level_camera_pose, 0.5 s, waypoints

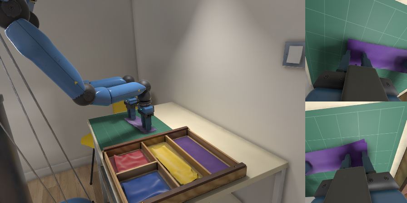R -63 471 1029, 0 100 0, 49 0 -87, 36. L -160 471 1193, 0 100 0, 49 0 -87, 36. Base. Camera 1286, -2 31 95, 100 7 0
R484618507500600500549500413036 L460618548500600500549500413036 B500500500

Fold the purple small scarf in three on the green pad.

R484619507500600500549501413036
